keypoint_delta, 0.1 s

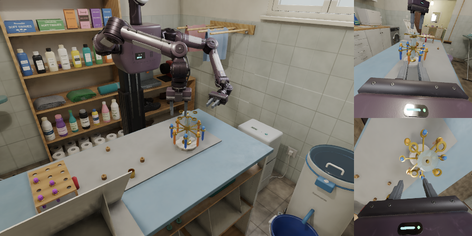R 13 473 889, 0 100 -1, 100 0 -7, 52. L 201 546 1119, -60 16 -79, -80 0 60, 25. Base. Camera 1521, 1 49 87, 100 -1 0

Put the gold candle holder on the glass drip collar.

R463526460501500498501500503 L500500499500500500500500500 B500500500
